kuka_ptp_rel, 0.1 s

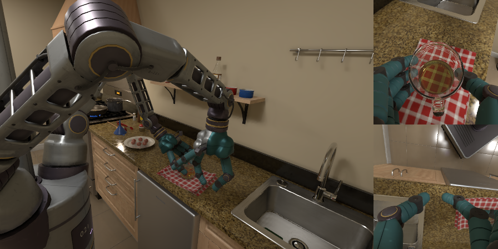R joints -6 44 30 91 -41 67 -89, 664 73 205, -1 0 -100, -79 61 1, 30, tips 0 -30 232, 37 164 207, 0 28 234, -37 164 206. L joints 62 23 18 134 108 26 -87, 580 428 72, 70 -24 -67, -32 -95 0, 101, tips 0 67 232, 37 -58 235, 0 -62 235, -37 -56 235. Torso joints 144. Camera 541 -620 669, 2 95 -31, 100 0 7

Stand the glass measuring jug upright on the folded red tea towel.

R: GRIP(30.4)
L: GRIP(102.1)
